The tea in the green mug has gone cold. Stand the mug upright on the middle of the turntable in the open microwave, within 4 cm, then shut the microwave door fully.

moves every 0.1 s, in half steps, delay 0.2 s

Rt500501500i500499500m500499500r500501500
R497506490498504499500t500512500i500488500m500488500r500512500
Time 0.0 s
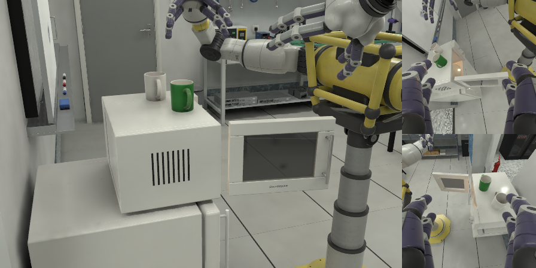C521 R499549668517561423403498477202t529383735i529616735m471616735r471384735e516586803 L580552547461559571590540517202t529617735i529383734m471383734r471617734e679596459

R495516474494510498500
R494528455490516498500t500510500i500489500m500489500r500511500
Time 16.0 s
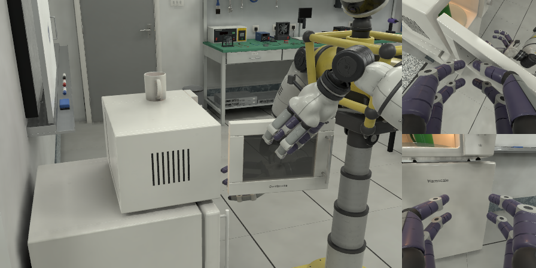C521 R531706645402514487486500599109t529433735i529567735m471567735r471433735e595716771 L564623549456581539567500574018t529521734i529477735m471477735r471523735e689608458

L491500580502478501500t500502500
L484500588501476503500
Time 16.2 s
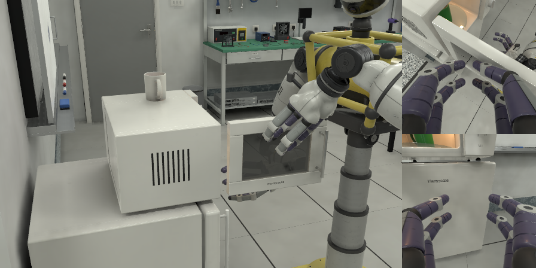C521 R531706645402514487486500599109t529433735i529567735m471567735r471433735e595716771 L564623555454581536563500578019t529522734i529477735m471477735r471523735e686607459

L473500588501476503500
L465498581501476503500t500502501
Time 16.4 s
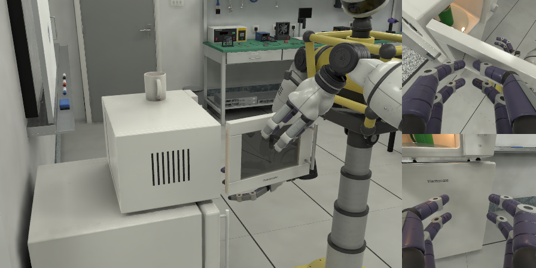C521 R531706645402514487487500599109t529433735i529567735m471567735r471433735e595716771 L562623564451581532555500584019t529522734i529477735m471477735r471523735e680607460

L457500574503476503500e395484535
L451500563503478503500t500500501
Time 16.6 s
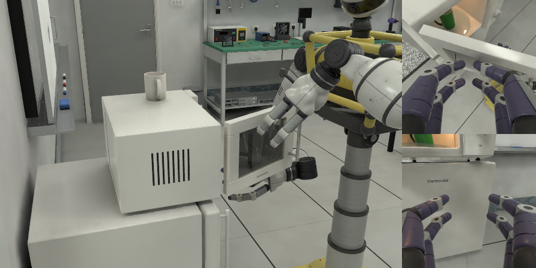C521 R531706645402514487487500599109t529433735i529567735m471567735r471433735e595716771 L560623571448580529549501587020t529523734i529477735m471477735r471523735e669606462

R502500501 L450500554501480503500t500499500
L447500544501482503500
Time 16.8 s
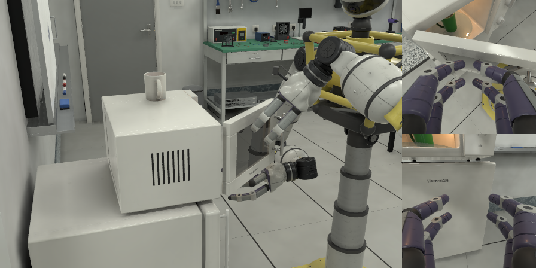C521 R531706645402514487487500599109t529433735i529567735m471567735r471433735e595716771 L554623580444580523538500592021t529524735i529477735m471477735r471523735e657604466

L447498538500482504500
L452500531500482504500
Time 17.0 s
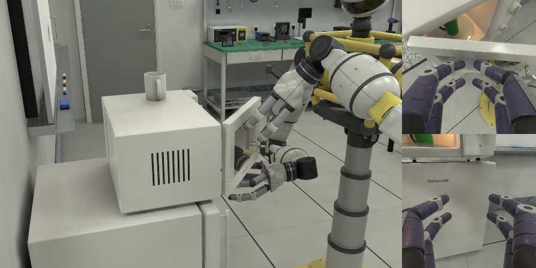C521 R531706645402514487487500599109t529433735i529567735m471567735r471433735e595716771 L548623585442579519531500595020t529523735i529477735m471477735r471523735e646603470

L452500525500482504500
L456500520500486504500
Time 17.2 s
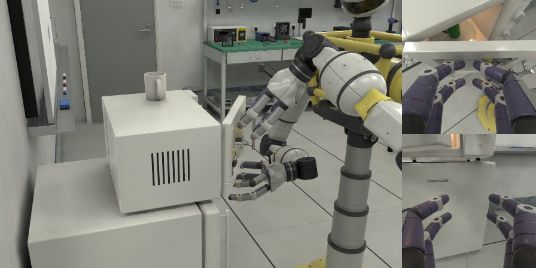C521 R531706645402514487487500599109t529433735i529567735m471567735r471433735e595716771 L543623589440579515524500597020t529522735i529477735m471477735r471523735e638602475

L458500514500486504500
L462502511501486503500
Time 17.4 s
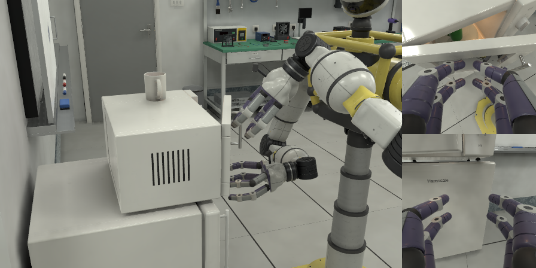C521 R531706645402514487487500599109t529433735i529567735m471567735r471433735e595716771 L538623591439578511518500598020t529522735i529477735m471477735r471523735e631601479

L463500507501488503500
L469500503499490504500
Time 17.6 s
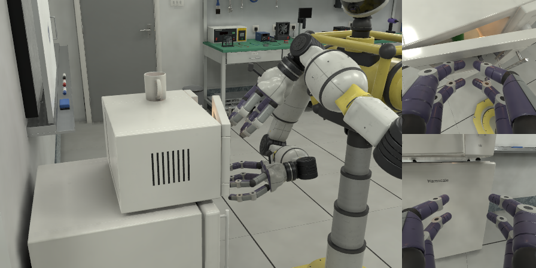C521 R531706645402514487487500599109t529433735i529567735m471567735r471433735e595716771 L533623593437578508512500599020t529522735i529477735m471477735r471523735e627600482

L473500503499492504500
L477500504499494502500
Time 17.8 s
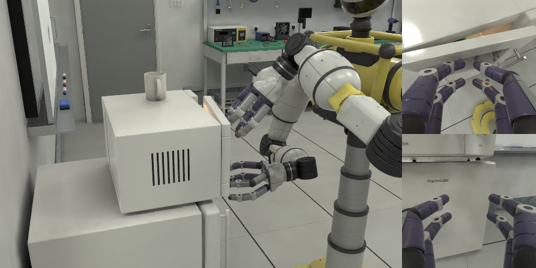C521 R531706645402514487487500599109t529433735i529567735m471567735r471433735e595716771 L531623593437578506509500600020t529522735i529477735m471477735r471523735e623600485

L480500501501494503500
L489500500
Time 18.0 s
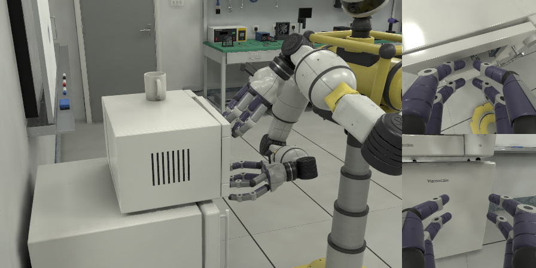C521 R531706645402514487487500599109t529433735i529567735m471567735r471433735e595716771 L527623594436577503505500600020t529522735i529477735m471477735r471523735e620599487

L496500500499498502500
hold
